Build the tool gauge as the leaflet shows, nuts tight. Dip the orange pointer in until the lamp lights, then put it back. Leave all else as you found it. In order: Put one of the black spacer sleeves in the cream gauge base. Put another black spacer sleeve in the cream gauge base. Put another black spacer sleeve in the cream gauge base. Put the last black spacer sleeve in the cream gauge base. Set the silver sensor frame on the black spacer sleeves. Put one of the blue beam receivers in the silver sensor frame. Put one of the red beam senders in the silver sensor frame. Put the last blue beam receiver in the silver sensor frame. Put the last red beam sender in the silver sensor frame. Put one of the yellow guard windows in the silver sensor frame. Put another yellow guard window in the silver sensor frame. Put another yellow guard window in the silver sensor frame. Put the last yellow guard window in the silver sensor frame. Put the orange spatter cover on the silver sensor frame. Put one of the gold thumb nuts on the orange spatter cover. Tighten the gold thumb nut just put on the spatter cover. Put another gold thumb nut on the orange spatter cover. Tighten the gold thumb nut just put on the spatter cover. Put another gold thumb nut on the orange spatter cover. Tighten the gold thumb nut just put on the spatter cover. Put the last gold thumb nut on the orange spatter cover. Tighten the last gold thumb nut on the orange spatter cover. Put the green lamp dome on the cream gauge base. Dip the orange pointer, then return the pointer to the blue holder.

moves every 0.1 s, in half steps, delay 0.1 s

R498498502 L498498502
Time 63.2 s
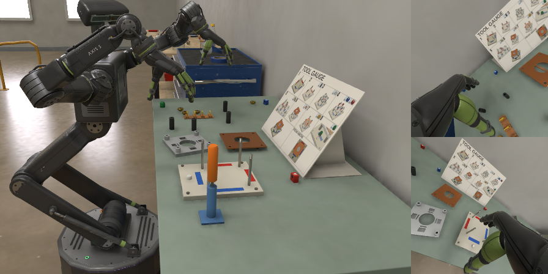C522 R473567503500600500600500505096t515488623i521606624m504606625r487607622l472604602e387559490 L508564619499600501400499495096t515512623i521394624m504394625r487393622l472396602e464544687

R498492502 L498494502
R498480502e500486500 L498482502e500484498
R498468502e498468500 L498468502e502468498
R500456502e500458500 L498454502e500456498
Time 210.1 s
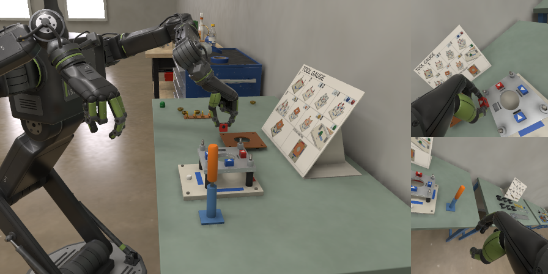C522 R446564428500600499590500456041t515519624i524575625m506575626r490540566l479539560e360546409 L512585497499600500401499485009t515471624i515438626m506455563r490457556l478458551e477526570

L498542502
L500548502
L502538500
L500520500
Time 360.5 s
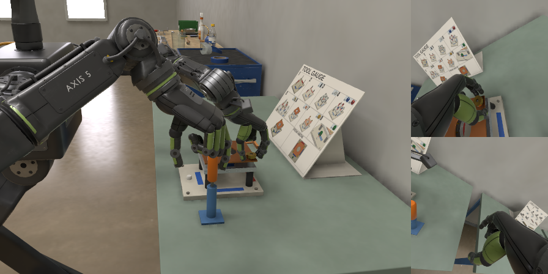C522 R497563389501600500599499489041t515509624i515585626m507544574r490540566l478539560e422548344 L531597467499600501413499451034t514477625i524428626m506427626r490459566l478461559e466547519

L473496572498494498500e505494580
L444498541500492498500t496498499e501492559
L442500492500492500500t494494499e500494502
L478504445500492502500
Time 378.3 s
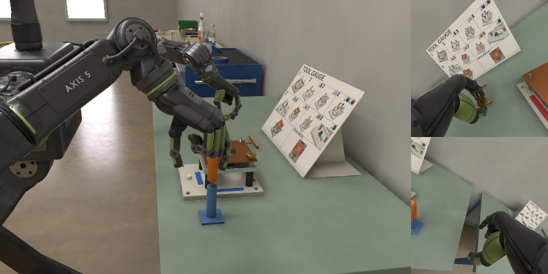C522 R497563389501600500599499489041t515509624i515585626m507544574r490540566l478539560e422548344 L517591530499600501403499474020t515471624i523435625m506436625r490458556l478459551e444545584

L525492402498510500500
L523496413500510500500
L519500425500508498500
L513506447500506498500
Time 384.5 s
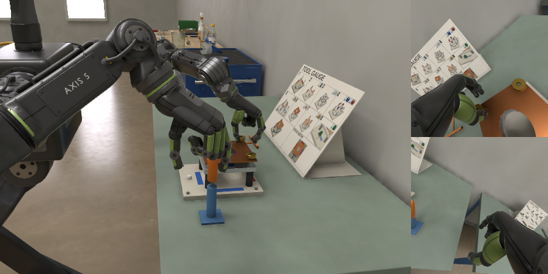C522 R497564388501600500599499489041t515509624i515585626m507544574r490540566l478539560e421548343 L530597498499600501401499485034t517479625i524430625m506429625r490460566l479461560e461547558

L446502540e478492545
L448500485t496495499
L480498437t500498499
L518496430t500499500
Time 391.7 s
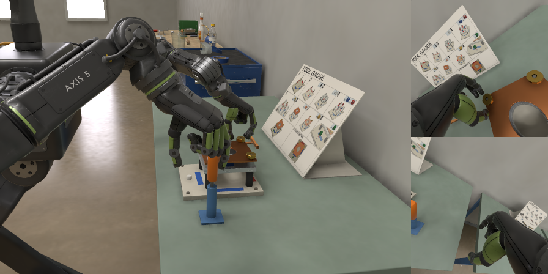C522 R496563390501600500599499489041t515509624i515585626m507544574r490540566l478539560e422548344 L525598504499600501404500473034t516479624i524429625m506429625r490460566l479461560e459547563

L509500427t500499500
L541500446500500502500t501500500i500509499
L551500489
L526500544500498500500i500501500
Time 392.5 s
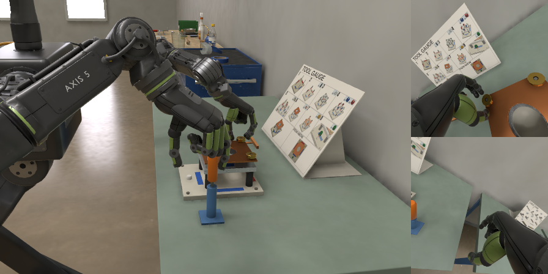C522 R496563390501600500599499489041t515509624i515585626m507544574r490540566l478539560e422548343 L524598504500600500405500469034t516479624i524430625m506429625r490460566l479461560e459547562

L523498467t499499500
L523498471t501500500
hold
hold
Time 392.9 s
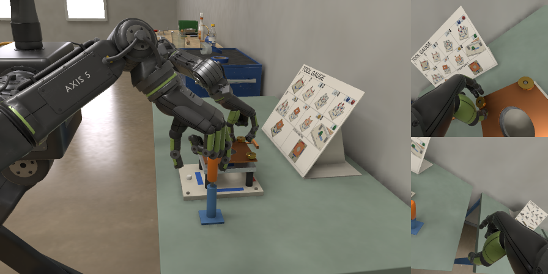C522 R497564389501600500599499489041t515509624i515585626m507544574r490540566l478539560e421547344 L526598499499600501405499468033t515477624i524429625m506429625r490460566l479461560e461547558

L497496507
hold
hold
hold
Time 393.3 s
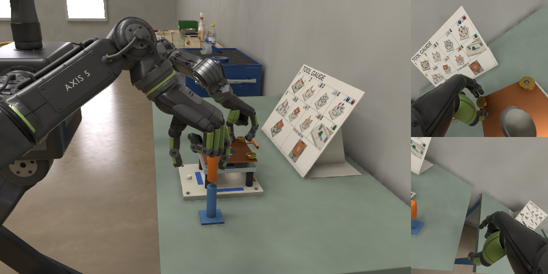C522 R497563390501600500599499489041t515509624i515585626m507544574r490540566l478539560e422547344 L526598500499600500405500468033t515477624i524429625m506429625r490460566l479461560e461547558

hold
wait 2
Lt500496500i500505500m500505500
hold
Li500505500m500505500
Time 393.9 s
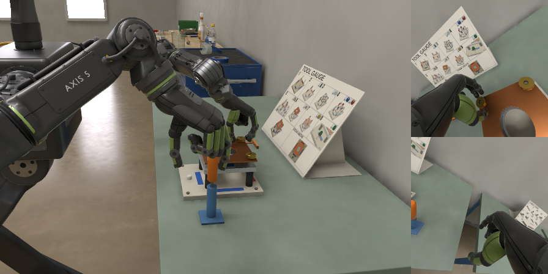C522 R497563389501600500599499489041t515509624i515585626m507544574r490540566l478539560e421547343 L526598499499600501405500468031t515477624i524430625m506430625r490460566l479461560e461547558

Lt500497500i500505500m500502500
Lt500497500i500505500m500499500
Lt500496500i500505500m500499500
Lt500497499i500502499m500503499
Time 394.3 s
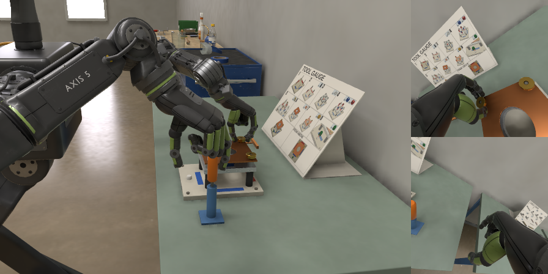C522 R497563389501600500599499489041t515509624i515585626m507544574r490540566l478539560e421547343 L526598499499600501405500468023t515473624i524436626m506433626r490460566l479461560e461547558

Lt501490497i499506498m500507498r500499498l500500498
L496498503500504500500t501485495i498508497m500509497r500500497
L496498503500510500500t501486496l501500497
L497496505500518500500t501486496m500508497r500500497
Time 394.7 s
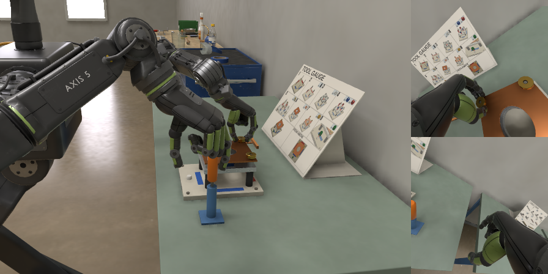C522 R497563389501600500599499489041t515509624i515585626m507544574r490540566l478539560e421547343 L526598499499600501404500471019t516470624i524438625m506434625r490460564l479461558e461547558

L495496507500526500500t501485496i499509497m500509497r500500497l501499497
L495496507500532500500t500484495
L495496505500536500500t499482494i499511496m499510496r500500497l500500498
L495496505498536500500t497480493i498512496m499510496l500500498
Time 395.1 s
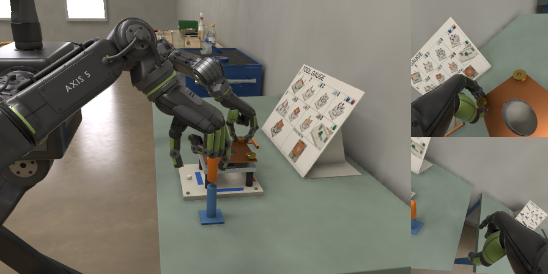C522 R497563389501600500599499489041t515509624i515585626m507544574r490540566l478539560e421547343 L525598500499600501400499491018t519470624i524437625m506435625r491460561l479460555e459548562

L497496505498536500500r500500497l500500498
Re500502500 L497496505500532498500r499499498l500500498e491498518
L497496505500522498500t495482494r499499498l500499498
L497496505500516500500
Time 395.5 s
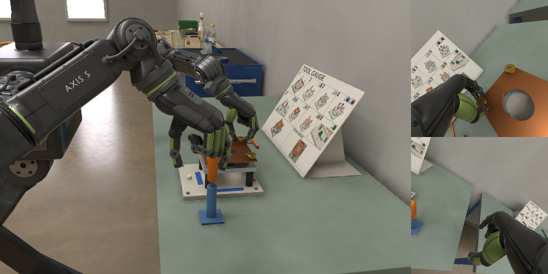C522 R497563389501600500599499489041t515509624i515585626m507544574r490540566l478539560e421547343 L525598500500600501401500515017t520469623i524437625m505435625r490459558l479460552e457548567

L497496505500514500500t494482494m501510496r500499499
L497496505500512500500
L497496505500512500500t493482493r500498499l500499499
L496498503500498500500
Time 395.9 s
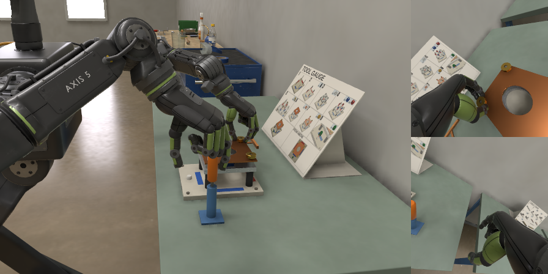C522 R497563389501600500599499489041t515509624i515585626m507544574r490540566l478539560e422547343 L525598500500600501403500524017t520469624i524437625m506435625r490458557l479459551e456549569

Lt492482493
hold
hold
Lt492482493
Lt495487496i499508498m500507498
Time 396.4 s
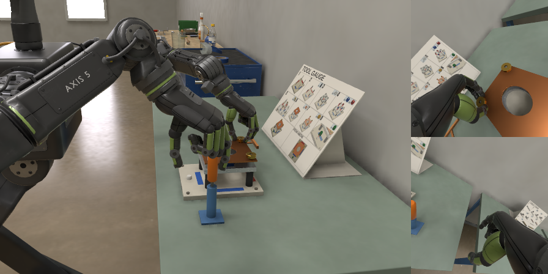C522 R497563389501600500599499489041t515509624i515585626m507544574r490540566l478539560e421547344 L525598500500600501403500522018t519469623i524438625m506435625r490457556l478458551e456549568

Lt498496499i500502499m500502499
Lt500501500i500499500m500499500
Lt500503500i500497500m500497500
Lt499506500i499494500m500495500
Lt497514501i500486500m500487500r500501502l500501501
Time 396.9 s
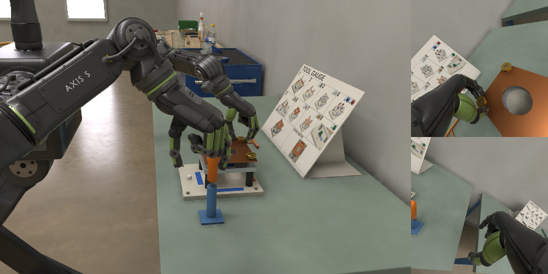C522 R497563389501600500599499489041t515509624i515585626m507544574r490540566l478539560e422547344 L525598500500600501403500523023t519472624i525435625m506432625r490457556l478458551e456549568

Lt497512501i499486500m500490500r500502506l501502505
Li500492500m500494500r500501505l500502504
Lt498502500i500499500r500503505l501502506
Lm500501500r500502504
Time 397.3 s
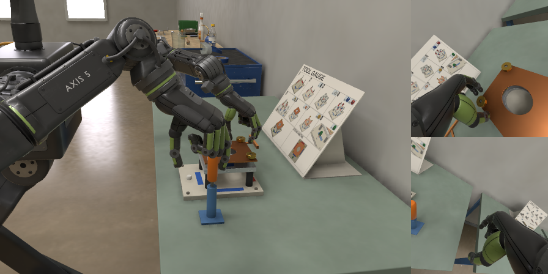C522 R497563389501600500599499489041t515509624i515585626m507544574r490540566l478539560e422547344 L525598500500600501403500523047t516484625i524421625m506422625r490459561l478460555e456549568

L498492500i500501500l501500504
L496474503r500500502l500500502
L492458514
L482460546500496498500r500499501
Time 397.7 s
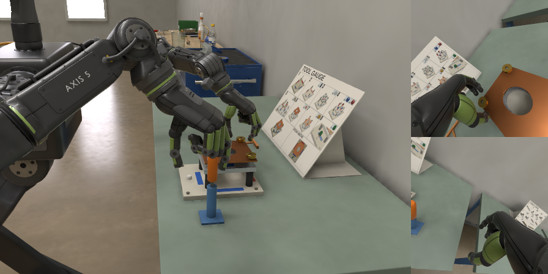C522 R497563389501600500599499489041t515509624i515585626m507544574r490540566l478539560e421547344 L525594500500600501403500523046t515484624i524422626m506423625r490461565l479461559e456548568

L471474576500494500500r500499501
L465490596500492500500e447492569
L461500601500492500500
L459504601500492500500
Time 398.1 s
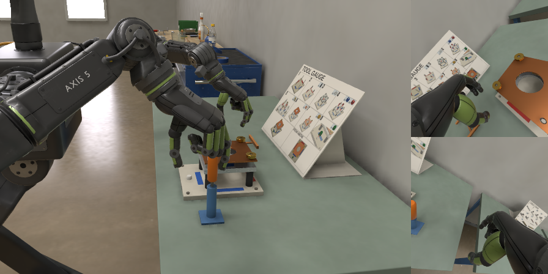C522 R497563390501600500599499489041t515509624i515585626m507544574r490540566l478539560e422547343 L519590517501600501402500518046t515484624i524422626m506423625r490460566l479461559e448545580

L461508599500492502500
L461508599500492502500
L461506601500492500500
L461508599500494500500e423504547
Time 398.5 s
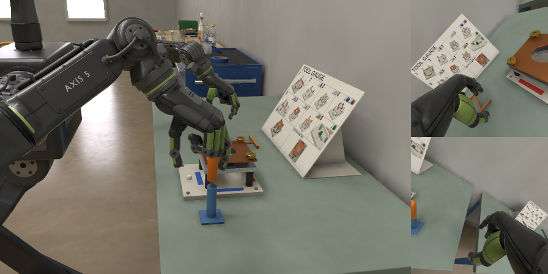C522 R497563389501600500599499489041t515509624i515585626m507544574r490540566l478539560e421548344 L512592536500600501401500512046t515484624i524422626m506423625r490460566l479461559e433547594

L461512597500494502500e428500538
L461510597500492500500
L461510599500492500500
L461508601500492500500
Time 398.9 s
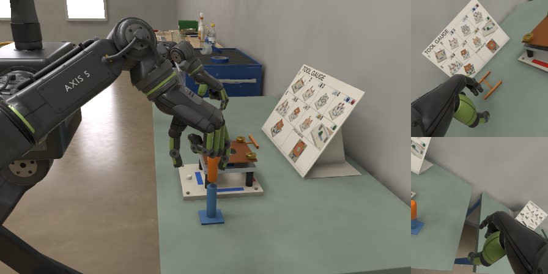C522 R497563390501600500599499489041t515509624i515585626m507544574r490540566l478539560e421547343 L503595560500600501400500506046t515484624i524422626m506423625r490460566l479461559e416548603

L463508600500492500500
L461510601500492500500
L459510599500492500500
L461510597500492502500
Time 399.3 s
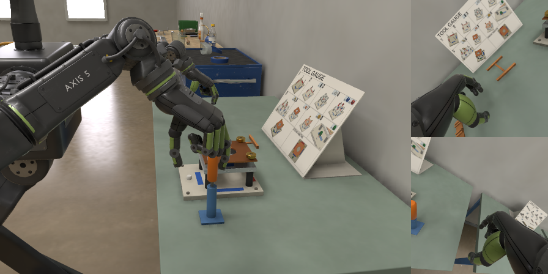C522 R497563390501600500599499489041t515509624i515585626m507544574r490540566l478539560e422547344 L496597580500600501400500501046t515484624i524422626m506423625r490460566l479461559e400550607

L463510596500492502500
L465510596500492500500
L463512598500492500500
L461516599500492500500
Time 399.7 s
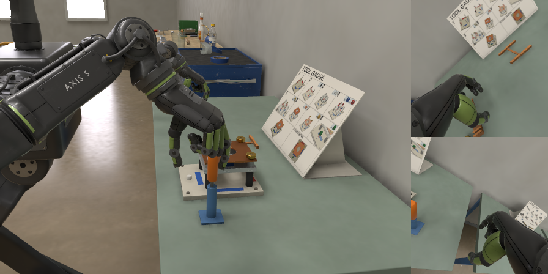C522 R497563390501600500599499489041t515509624i515585626m507544574r490540566l478539560e422547344 L487600604500600501400500494046t515484624i524422626m506423625r490460566l479461559e389550609

L459518599500492500500
L463516596500492500500
L466518592500492500500
L470520579502494500500
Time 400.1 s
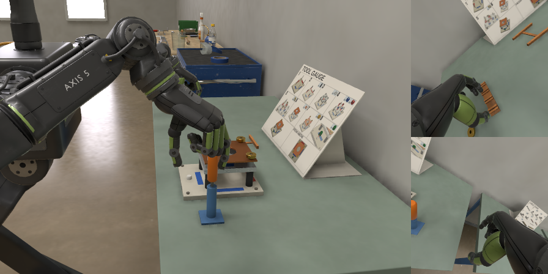C522 R496563390501600500599499489041t515509624i515585626m507544574r490540566l478539560e422547344 L479604626499600500401499488046t515484624i524422626m506423625r490460566l479461559e382550608

L475524562502496500500
L486526535
L496528511500498500500
L500516500
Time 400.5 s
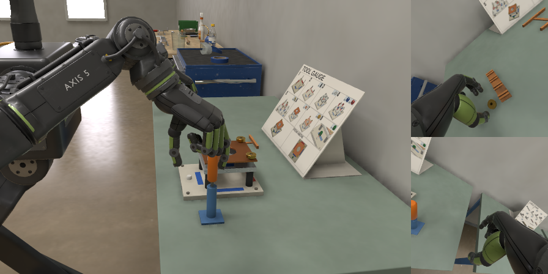C522 R496563390501600500599499489041t515509624i515585626m507544574r490540566l478539560e422547344 L475610637500600500401500486046t515484624i524422626m506423625r490460566l479461559e382551608

hold
hold
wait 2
L502498498
L501498496
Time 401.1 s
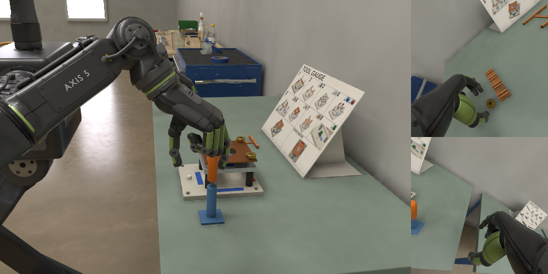C522 R496563390501600500599499489041t515509624i515585626m507544574r490540566l478539560e422547344 L475611637500600500401500485046t515484624i524422626m506423625r490460566l479461559e382551608

hold
hold
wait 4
L502512498
L501526496
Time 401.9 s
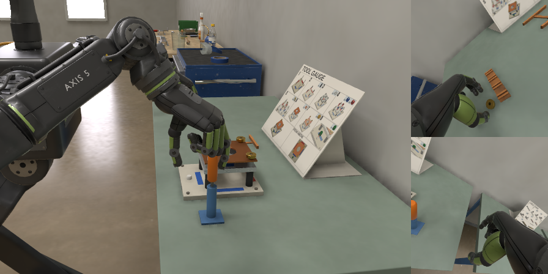C522 R496563390501600500599499489041t515509624i515585626m507544574r490540566l478539560e422547344 L475611637500600500401500485046t515484624i524422626m506423625r490460566l479461559e382551608

L501536494
L499538496
L498530498
L498520500
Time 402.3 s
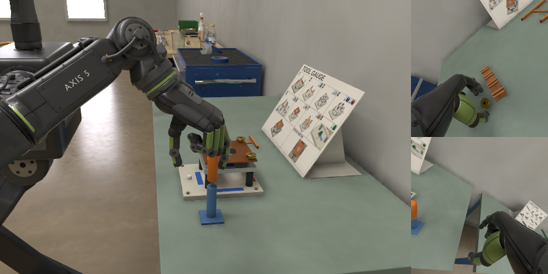C522 R496563390501600500599499489041t515509624i515585626m507544574r490540566l478539560e422547344 L476619636500600500401500485046t515484624i524422626m506423625r490460566l479461559e384552608

L500510500
hold
hold
hold
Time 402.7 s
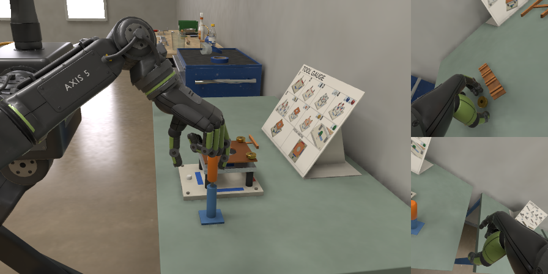C522 R496563390501600500599499489041t515509624i515585626m507544574r490540566l478539560e422547344 L476622636500600500401500485046t515484624i524422626m506423625r490460566l479461559e384552608

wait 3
Lt500495500i500505500m500505500
hold
Lt500495500i500506500m500505500
Lt500496500i500506500m500505500
Lt500496500i500506500m500505500
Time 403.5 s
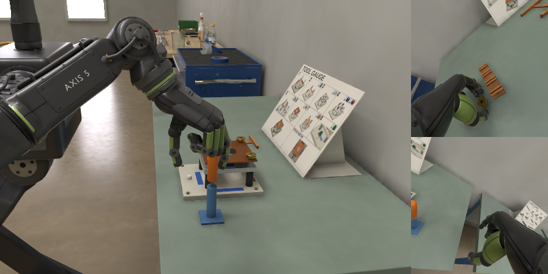C522 R496563390501600500599499489041t515509624i515585626m507544574r490540566l478539560e422547344 L476622636500600500401500485038t515480625i524427626m506427625r490460566l479461559e384552608

Lt500496500i500506500m500505500
Lt500496500i500506500m500505500
Lt499495500i500506500m500505500
Lt499495500i500506500m500505500
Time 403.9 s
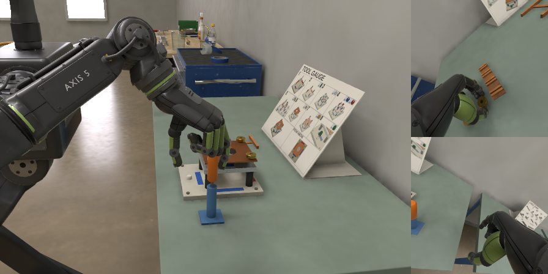C522 R496563390501600500599499489041t515509624i515585626m507544574r490540566l478539560e422547344 L476622636500600500401500485026t516475625i524435626m506433625r490460566l479461559e384552608

Lt499500500i499501500m500505500
Lt500497499i499503499m500501499
Lt501492498i499505498m500502498r500500499
Lt502487497i499506498m500503498r500500497l501500497
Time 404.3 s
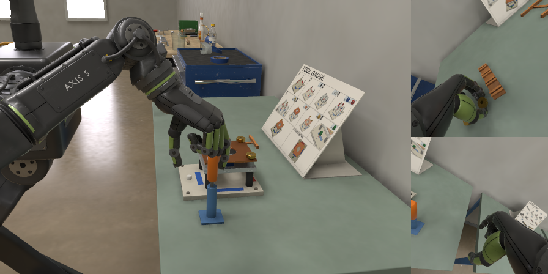C522 R496563390501600500599499489041t515509624i515585626m507544574r490540566l478539560e422547344 L476622636500600500401500485022t515475625i524437626m506437626r490460566l479461559e384552608

Lt501489498
Lr500500497
L499484496r500500497l501499497
L501462492
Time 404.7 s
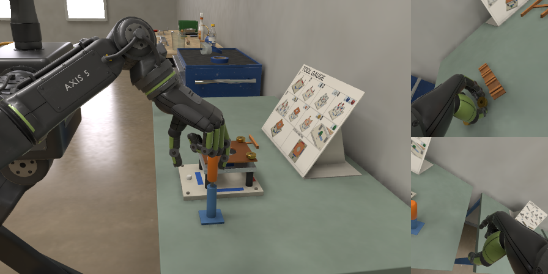C522 R496563390501600500599499489041t515509624i515585626m507544574r490540566l478539560e422547344 L475622636500600500401500485020t515473625i524437626m506437625r490460563l479461557e384552608

L504444475r500500497
L508434446t501489497r500500497l500500498
L512436421i499506498l500500498
L515446406i499507498m500504498r500499498
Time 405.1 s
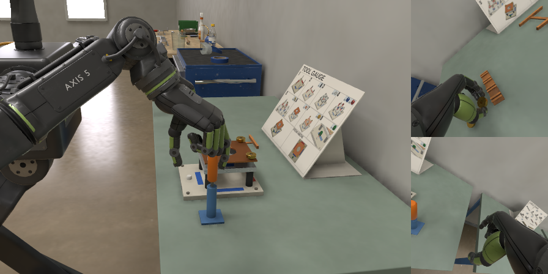C522 R496563390501600500599499489041t515509624i515585626m507544574r490540566l478539560e422547344 L476612630500600500401500485020t515473625i524437626m506437625r491460559l479460554e381551608

L518458397t501488497m500505498l500499499
L519466395500500502500r499499499l500499499
L519472393r499499499
L519478391l500499499
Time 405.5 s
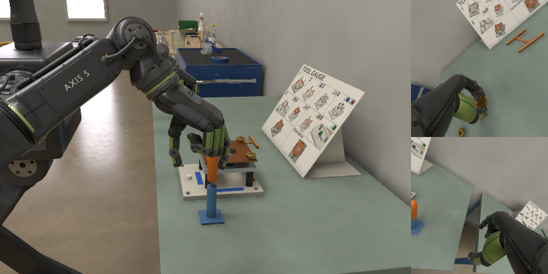C522 R496563390501600500599499489041t515509624i515585626m507544574r490540566l478539560e422547344 L480602608499600501401500485020t515472624i524437626m506437625r490459558l479459552e381550608

L518482389
L516484389r500499499l500499499
L518484389
L518484389e570502495
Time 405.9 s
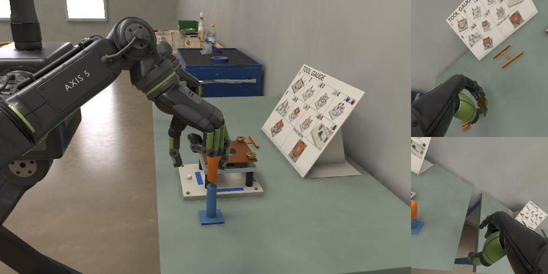C522 R496563390501600500599499489041t515509624i515585626m507544574r490540566l478539560e422547344 L484598584499600501401499485020t515472624i524437626m506437625r490458557l478458551e389551609

L518484389e576498492
L518484387e587502484
L518484387e595504476
L516482389e596498470
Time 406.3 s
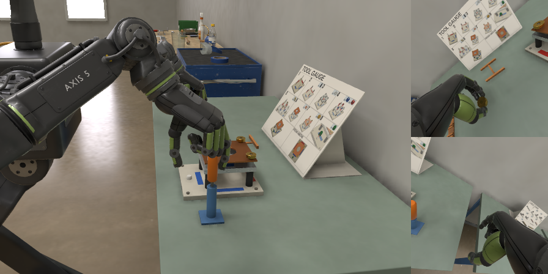C522 R497563390501600500599499489041t515509624i515585626m507544574r490540566l478539560e421547344 L488595563499600501401499485020t515472624i524437626m506437625r490458556l478458551e406552606

L515482392e597494462
L514482390
L514482390
L512484388
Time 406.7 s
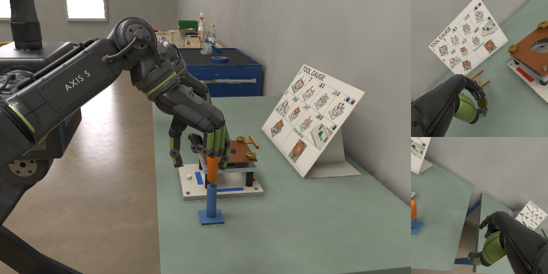C522 R497563390501600500599499489041t515509624i515585626m507544574r490540566l478539560e421547343 L492591535499600501401499485020t515472624i524437626m506437625r490458556l478458551e428551597

L514488388e593490422
L518490389e585484411
L516494399
L511498415
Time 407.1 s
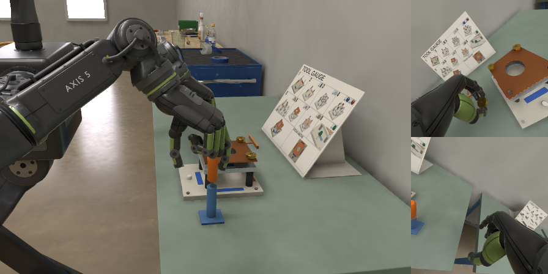C522 R497563389501600500599499489041t515509624i515585626m507544574r490540566l478539560e422548344 L495589510499600501401499485020t515472624i524437626m506437625r490458556l478458551e448549580

L507508438
L504516465
L499516484
hold
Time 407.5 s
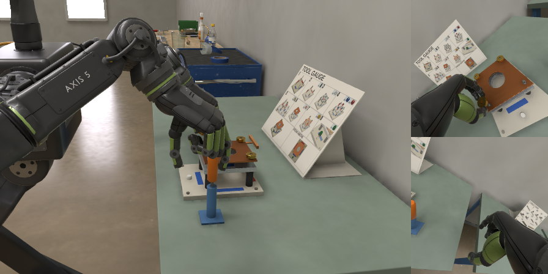C522 R497563389501600500599499489041t515509624i515585626m507544574r490540566l478539560e422548344 L497590496499600501401499485020t515472624i524437626m506437625r490458556l478458551e457550567

L498500500
hold
hold
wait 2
L497498505
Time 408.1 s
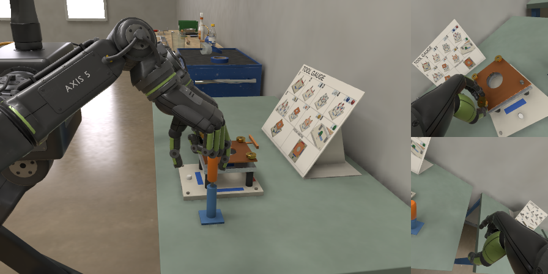C522 R497563389501600500599499489041t515509624i515585626m507544574r490540566l478539560e422548344 L498592494499600501401499485020t515472624i524437626m506437625r490458556l478458551e457551566

hold
L497498505
L496498503
hold
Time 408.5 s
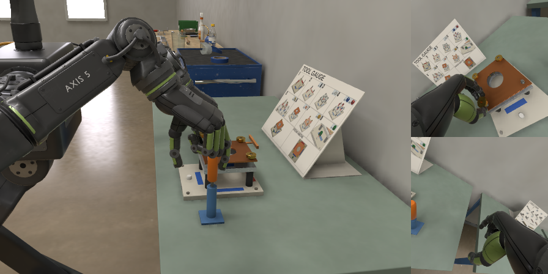C522 R497563389501600500599499489041t515509624i515585626m507544574r490540566l478539560e422548344 L498592495499600501401499485020t515472624i524437626m506437625r490458556l478458551e457551567

hold
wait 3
L497500505496500499500
L498502509489500498500
L496504511487500498500
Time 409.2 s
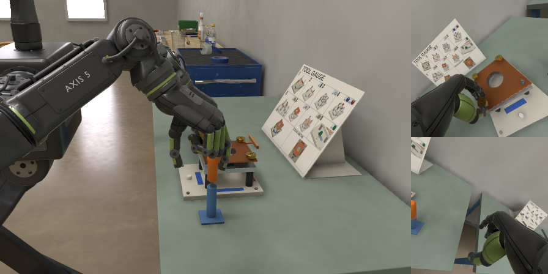C522 R497563389501600500599499489041t515509624i515585626m507544574r490540566l478539560e422548344 L497592495499600499401499485020t515472624i524437626m506437625r490458556l478458551e456551567

L498504509
L499506504
L498508502
L496508503
